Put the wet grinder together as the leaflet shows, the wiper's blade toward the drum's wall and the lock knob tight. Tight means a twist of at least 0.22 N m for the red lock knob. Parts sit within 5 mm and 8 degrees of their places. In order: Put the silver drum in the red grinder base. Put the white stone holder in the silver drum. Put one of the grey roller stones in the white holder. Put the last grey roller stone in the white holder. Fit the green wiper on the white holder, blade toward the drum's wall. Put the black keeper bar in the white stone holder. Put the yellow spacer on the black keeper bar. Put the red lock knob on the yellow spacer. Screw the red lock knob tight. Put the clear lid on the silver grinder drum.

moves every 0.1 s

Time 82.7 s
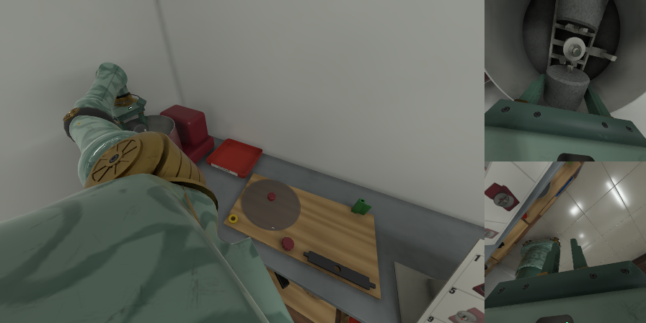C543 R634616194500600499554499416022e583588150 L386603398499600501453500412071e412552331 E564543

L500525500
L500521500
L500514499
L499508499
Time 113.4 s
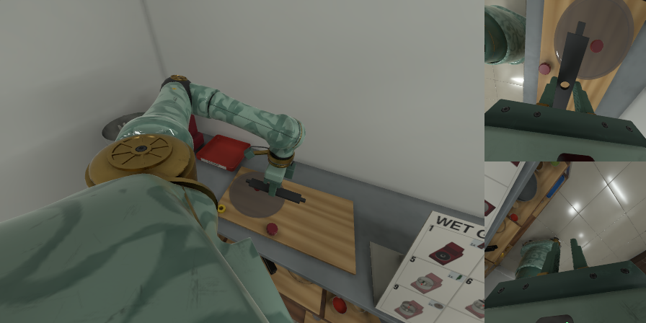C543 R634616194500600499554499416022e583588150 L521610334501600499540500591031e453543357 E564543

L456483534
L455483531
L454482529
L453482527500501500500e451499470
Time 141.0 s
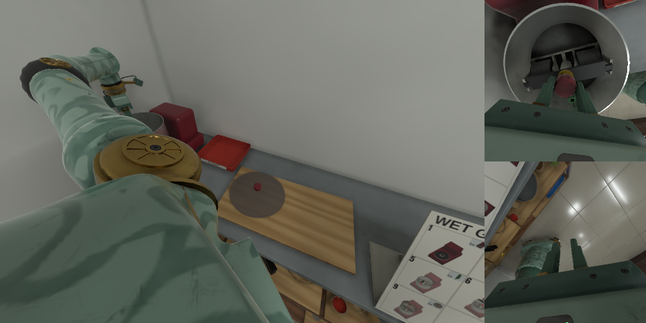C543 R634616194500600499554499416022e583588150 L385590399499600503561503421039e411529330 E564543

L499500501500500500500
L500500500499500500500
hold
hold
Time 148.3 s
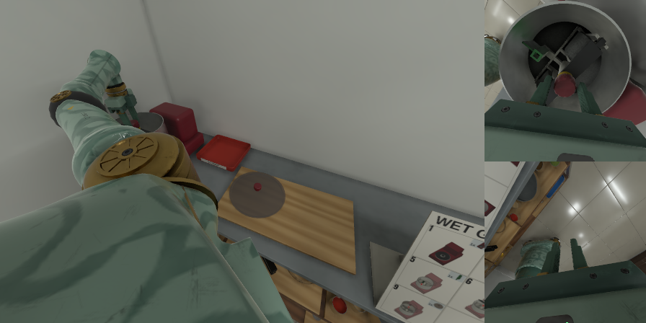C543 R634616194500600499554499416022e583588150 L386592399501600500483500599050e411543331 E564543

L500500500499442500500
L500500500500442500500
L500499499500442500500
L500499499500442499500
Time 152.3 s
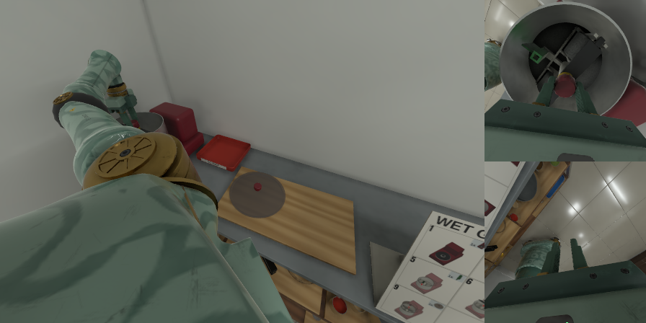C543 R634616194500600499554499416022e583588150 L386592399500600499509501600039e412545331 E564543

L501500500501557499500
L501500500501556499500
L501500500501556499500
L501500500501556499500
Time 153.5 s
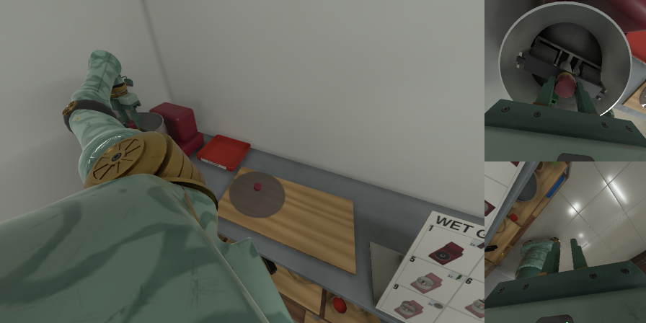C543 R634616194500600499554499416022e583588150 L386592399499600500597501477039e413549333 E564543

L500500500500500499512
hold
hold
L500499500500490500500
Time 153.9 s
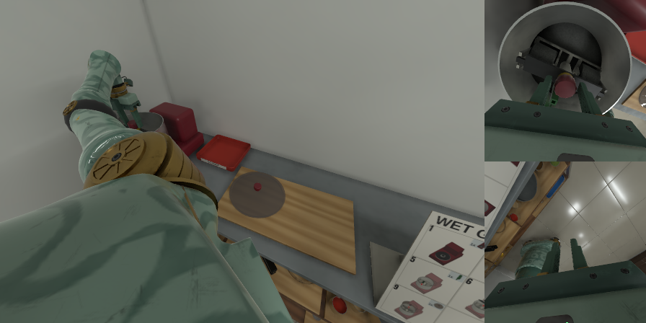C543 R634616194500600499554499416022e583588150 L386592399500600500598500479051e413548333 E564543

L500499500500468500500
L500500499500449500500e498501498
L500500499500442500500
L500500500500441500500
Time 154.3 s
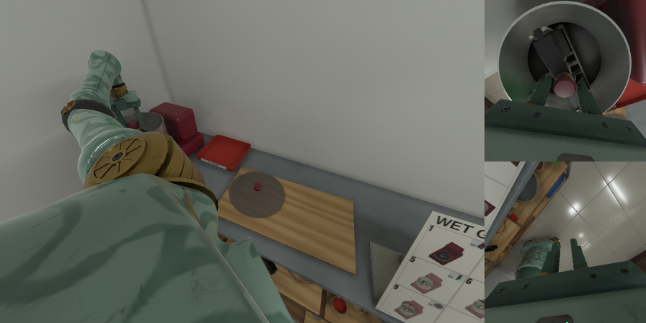C543 R634616194500600499554499416022e583588150 L386593399500600500591500541051e412548332 E564543

L500500500500441500500
L500500499500442500500
L500500499500441499500
L500499499500441499500
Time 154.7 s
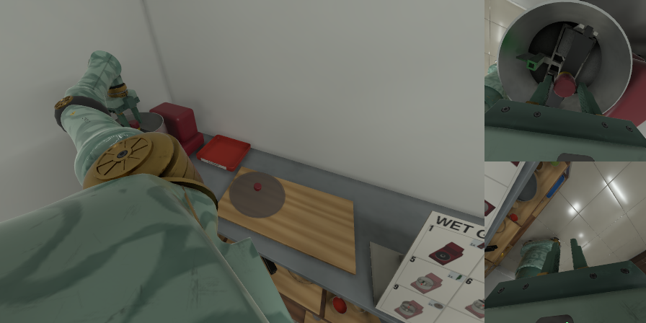C543 R634616194500600499554499416022e583588150 L386593399501600500515500599051e411546331 E564543

L499499500499442500500
L499500500499442500500
L500499500500442500500
L500499500500441499500
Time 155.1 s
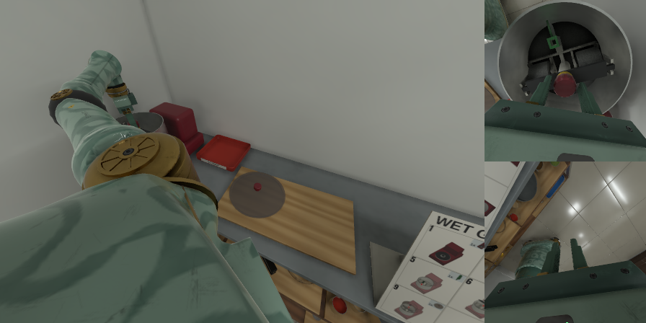C543 R634616194500600499554499416022e583588150 L386592399501600500433500575051e411543331 E564543

L500499500500441499500
L500500500500441500500
L500500499500441500500
L500499499500442499500
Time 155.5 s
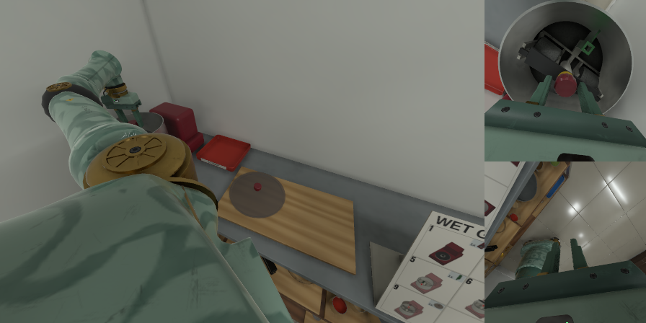C543 R634616194500600499554499416022e583588150 L386593399501600501400501495051e411540331 E564543

L499499500500442499500e501496501
L500499500500442500500
L500500500500441500500
L500500499500442499500
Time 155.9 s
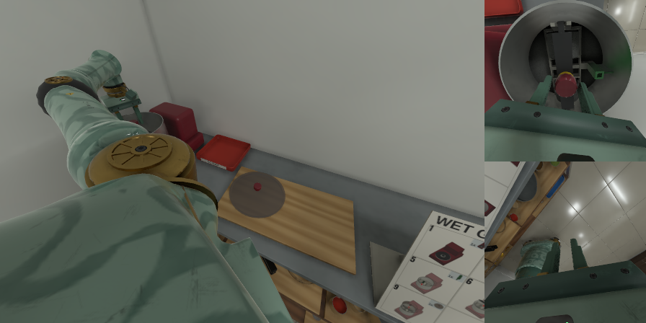C543 R634616194500600499554499416022e583588150 L386592399500600501440501420051e411537331 E564543

L500499499500441499500
L500499499499441500500
L500500500500441500500
L500500500500441500500
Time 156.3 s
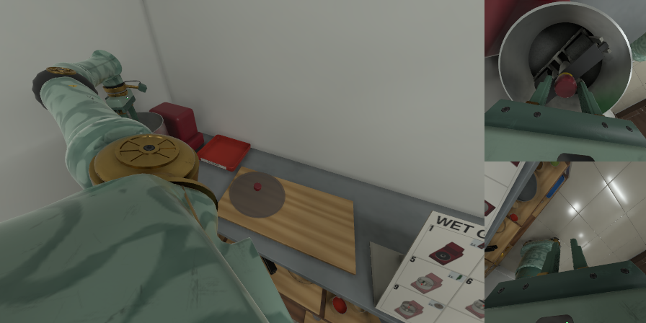C543 R634616194500600499554499416022e583588150 L386592399499600501525501403051e411533331 E564543

L499499500500441499500
L500500500500451499500
L500500500500474500500
L500500500500493500460
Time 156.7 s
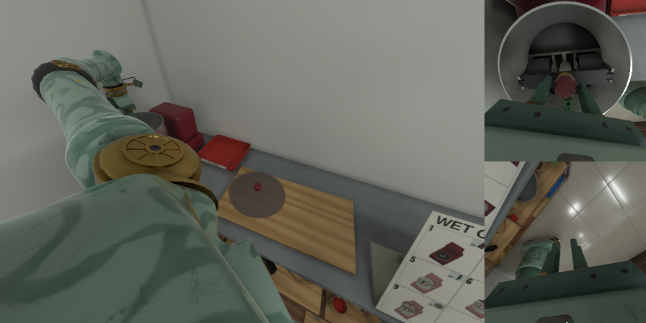C543 R634616194500600499554499416022e583588150 L386592399500600500573500432051e412530332 E564543

L500499500500499500460
L500499500500500500460
L499499500500501500490
L499499500501510500490
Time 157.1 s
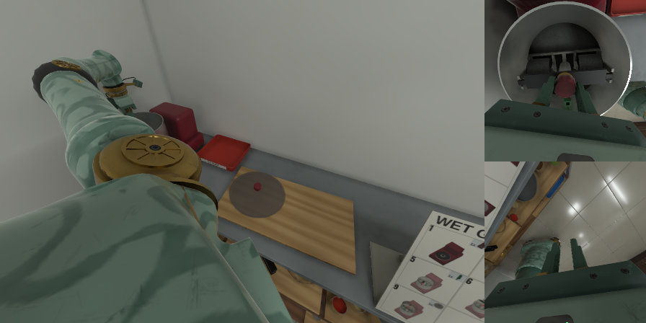C543 R634616194500600499554499416022e583588150 L386592399500600500572500431039e412530332 E564543

L500499500501532500490
L500499500500551501500
L499499500501558501500
L499499501501559500500
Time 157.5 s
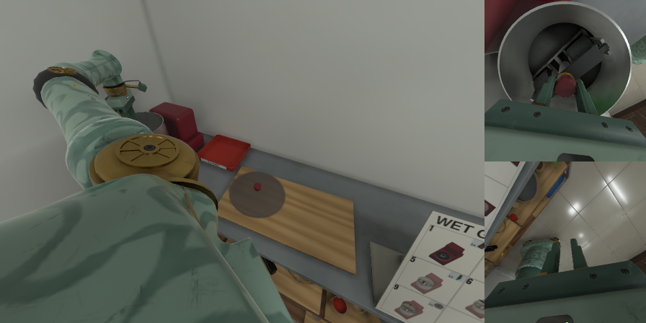C543 R634616194500600499554499416022e583588150 L386592399500600500506500400039e412533331 E564543

L499499501501559500500
L500499501501558500500
L500499501501559500500
L500498501501559500500
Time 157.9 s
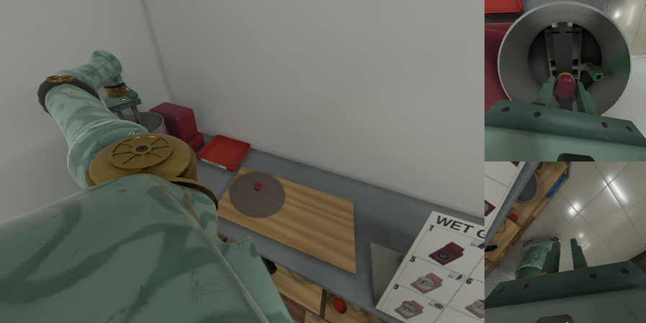C543 R634616194500600499554499416022e583588150 L386593398500600500426500432039e411536331 E564543

L500498501501559499500
L500498501501558499500
L500498501501558499500
L500498501501559499500
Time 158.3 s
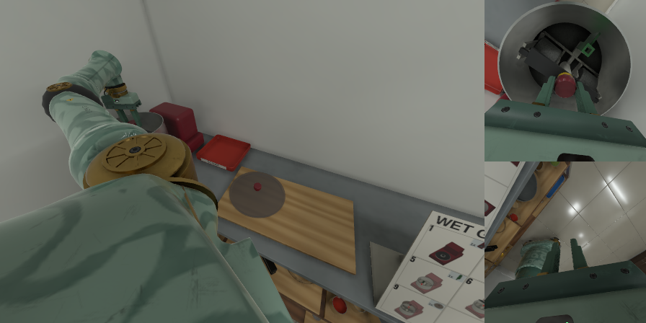C543 R634616194500600499554499416022e583588150 L386593398500600500401500514039e411540331 E564543

L501498501501559499500
L501499501501558499500
L501499501501559499500
L501500501500559499500
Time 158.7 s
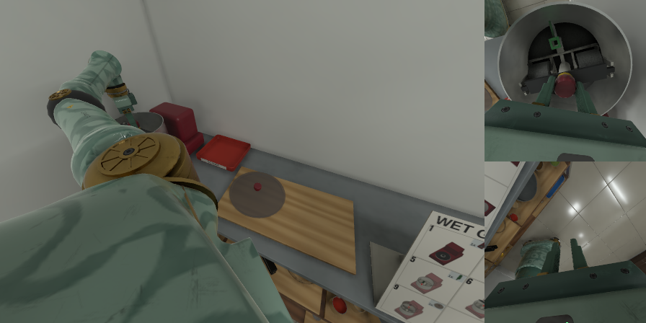C543 R634616194500600499554499416022e583588150 L386593399500600500448500585039e411543331 E564543

L501499501500559499500
L501499501500559499500
L501499501500559499500
L501499501500559499500
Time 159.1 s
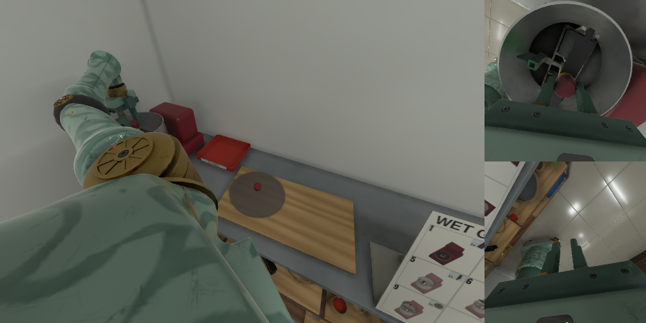C543 R634616194500600499554499416022e583588150 L386593399500600500533500594039e411545331 E564543

L501499501500559500500
L501499500500559500500
L501499500500559500500
L501499500500559500500
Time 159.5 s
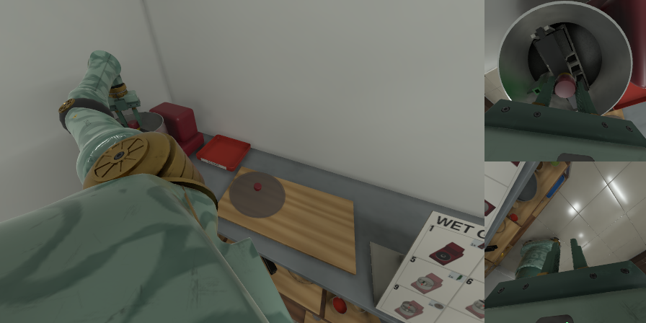C543 R634616194500600499554499416022e583588150 L386593399500600500594500534039e412547332 E564543

L501499500500559500500
L500499500500549500500
L500499500500527500500
L500499500500508500500
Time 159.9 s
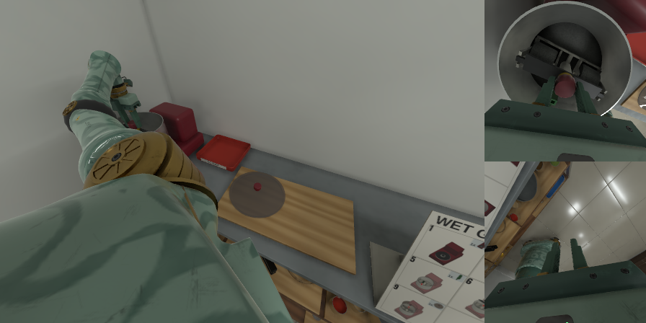C543 R634616194500600499554499416022e583588150 L386593399500600500598500478039e413549333 E564543

hold
hold
L500499500500500500514
L500499500500500500511
hold
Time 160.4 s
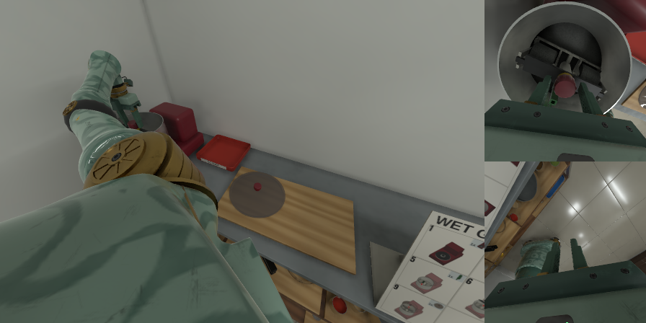C543 R634616194500600499554499416022e583588150 L386593399500600500597500478053e413548333 E564543

hold
L500499500500492500500
L500499500500472500500e500502500
L500500500500455500500
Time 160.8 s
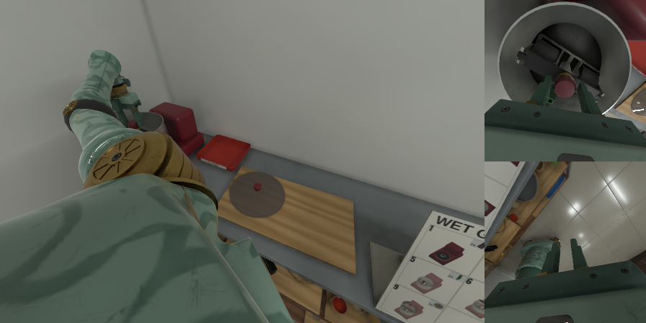C543 R634616194500600499554499416022e583588150 L386592399500600500599500488050e413549333 E564543

L500501500500449500500
L499500500500447500500
L500500499500447500500
L500500499500448500500
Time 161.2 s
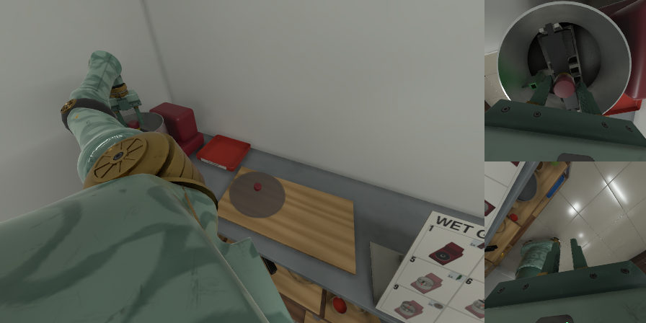C543 R634616194500600499554499416022e583588150 L386593399500600500574500568050e412548332 E564543

L499499499500448500500
L499499499500448499500
L500499499500448499500
L500499500500448500500
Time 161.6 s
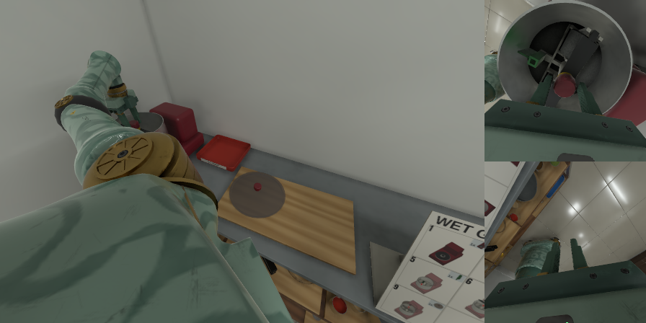C543 R634616194500600499554499416022e583588150 L386593399501600500514500599050e411545331 E564543

L500500500499449500500
L500500500500448499500
L500500500500448500500
L500500499500448500500
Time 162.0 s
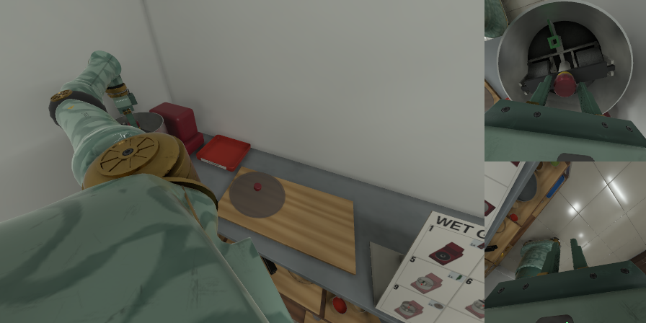C543 R634616194500600499554499416022e583588150 L386593399501600500432500574050e411543331 E564543

L501499500500448499500
L500499500500456499500
L499499500500476500500
L500500500500493500460
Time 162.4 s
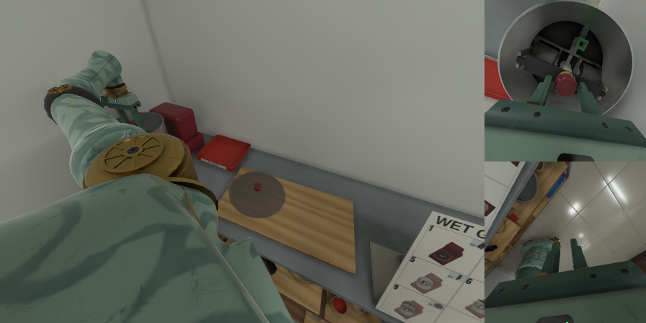C543 R634616194500600499554499416022e583588150 L386593399501600501403501522050e411541331 E564543

L500500499500500500460
L500500499500501500461
hold
L500500499500509500500
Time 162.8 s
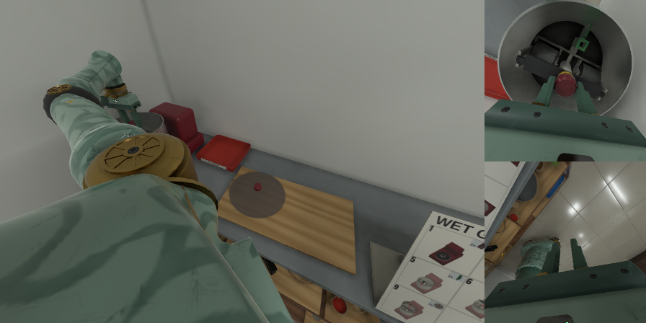C543 R634616194500600499554499416022e583588150 L386593399501600501402501522039e410541330 E564543

L500500499500530500500
L500500499500549500500
L500500499500556500500
L500500499500556500500e502511502
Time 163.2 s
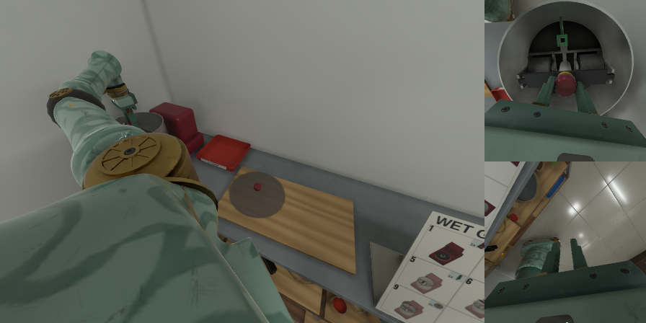C543 R634616194500600499554499416022e583588150 L386593399501600500426501567039e411543331 E564543

L499500500500556500500
L499500500500557500500
L499500500501556500500
L499500500501556500500
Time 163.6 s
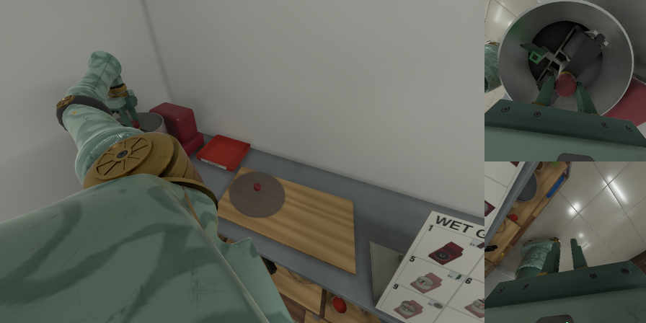C543 R634616194500600499554499416022e583588150 L386593399501600499512500599039e412546332 E564543

L499500500501556500500
L499500501501551500500
L499500501501540500500
L499500501501532500500
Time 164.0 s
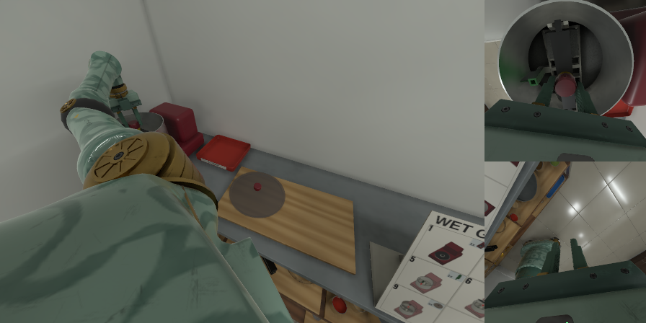C543 R634616194500600499554499416022e583588150 L386593399500600499576501565039e412548333 E564543

L499500501501528500500
L499500501501524500500
L499500501501514500500
hold
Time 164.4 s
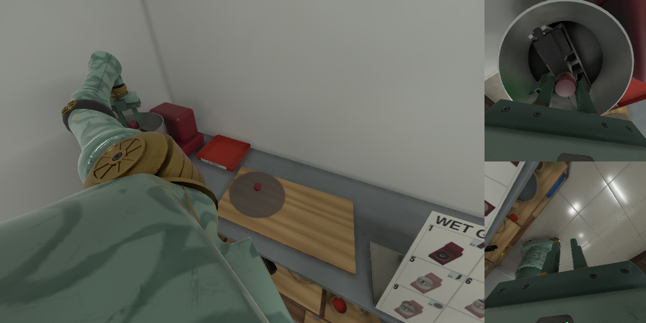C543 R634616194500600499554499416022e583588150 L386593399500600499592501538039e412548333 E564543

hold
L499500500500500500500
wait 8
L499500500500500500515
L499500500500500500511
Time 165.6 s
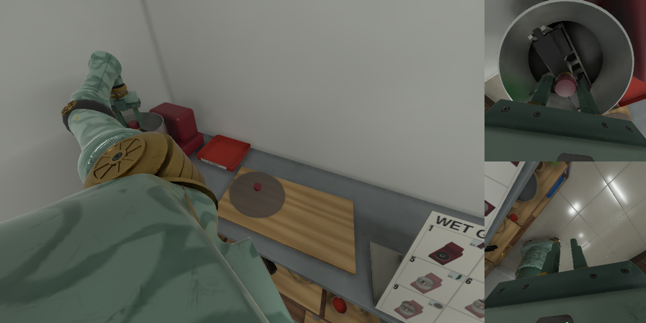C543 R634616194500600499554499416022e583588150 L386593398500600499593501538054e413548332 E564543

hold
hold
L501496500
L501490501501500500500
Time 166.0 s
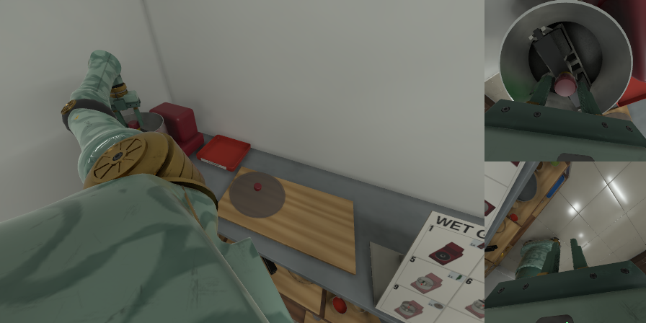C543 R634616194500600499554499416022e583588150 L386592399500600499593500538050e413548332 E564543

L501480502
L502467501
L511464497
L527472490
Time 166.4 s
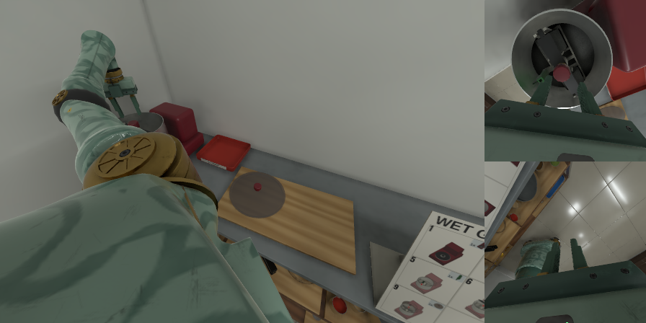C543 R634616194500600499554499416022e583588150 L389579398500600500593500538050e412543332 E564543

L541485484
L549495481
L552500480
L553501480
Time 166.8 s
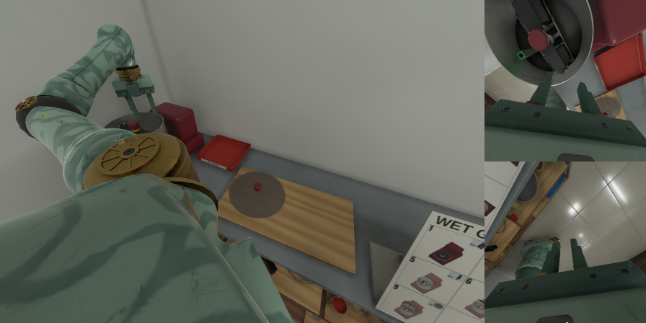C543 R634616194500600499554499416022e583588150 L410577391498600501593501538050e404542322 E564543

L552503480
L553505480e496497493
L552509481499500498505e499501498
L551514481e500502500
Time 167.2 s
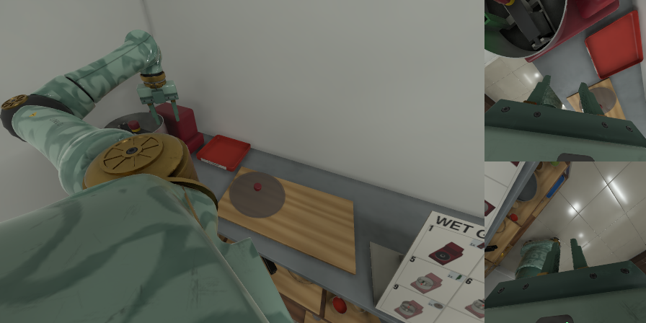C543 R634616194500600499554499416022e583588150 L433579383499600500593501538055e402541319 E564543

L550518481e503503505
L548521483e504505507
L548525484e506506510
L549527483e509507514
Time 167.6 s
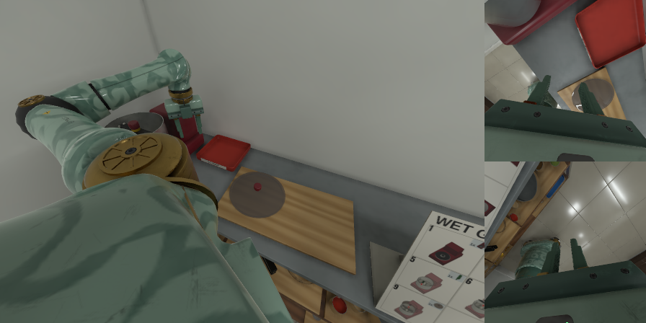C543 R634616194500600499554499416022e583588150 L451588377499600500593500538055e404542322 E564543

L550527481e513506518
L548525481e514504519
L547524481e518503522
L546523482e519500523
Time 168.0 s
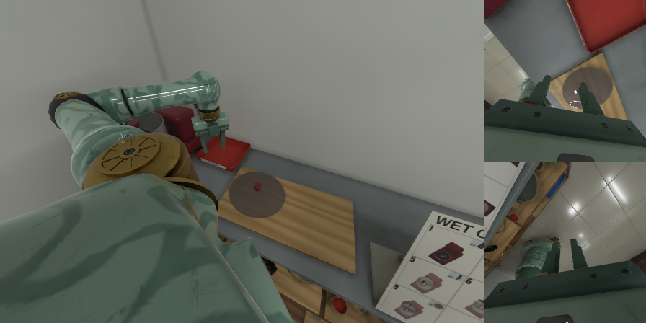C543 R634616194500600499554499416022e583588150 L474600368499600500593501538055e410544330 E564543

L546524482e523502525
L546526483
L547526483
L548525483
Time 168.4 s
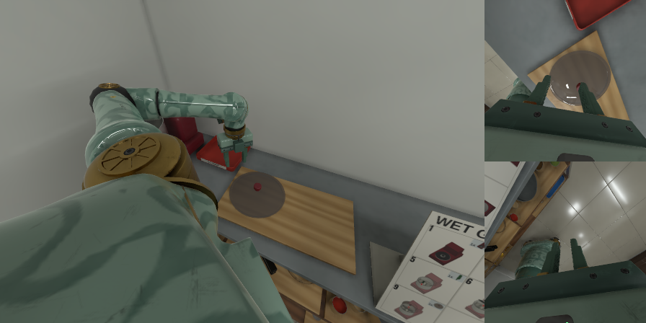C543 R634616194500600499554499416022e583588150 L494611361499600500593501538055e423544342 E564543

L547526484
L541527486
L532528488
L522526491
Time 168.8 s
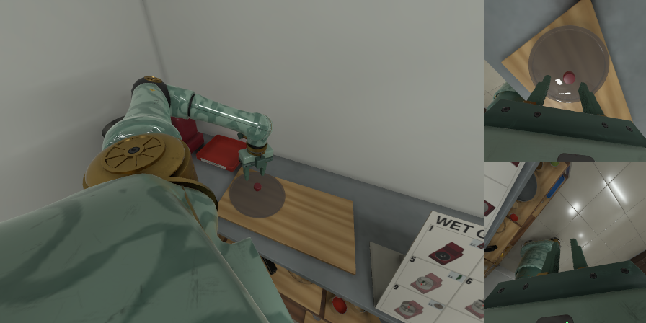C543 R634616194500600499554499416022e583588150 L510623356499600500593501538055e441543353 E564543

L513522494
L505516497
L502509498
L501504499
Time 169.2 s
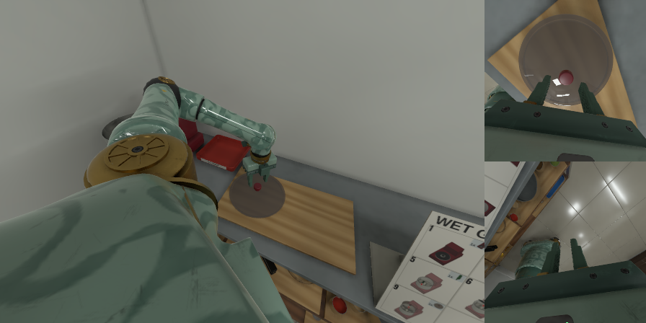C543 R634616194500600499554499416022e583588150 L513629355500600500593500538055e447544355 E564543

L500501500
hold
hold
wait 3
L500505501
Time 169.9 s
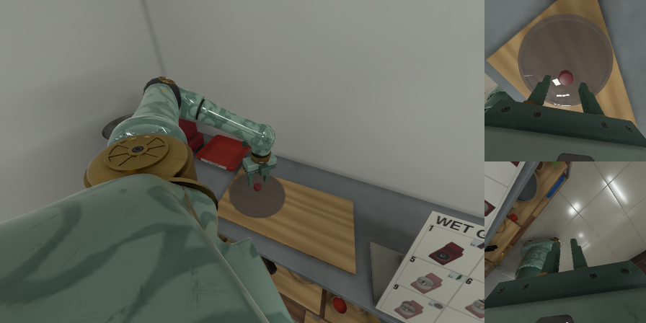C543 R634616194500600499554499416022e583588150 L513630355500600500593500538055e447544355 E564543

L500510502
L500515501
L500516500
L500513500
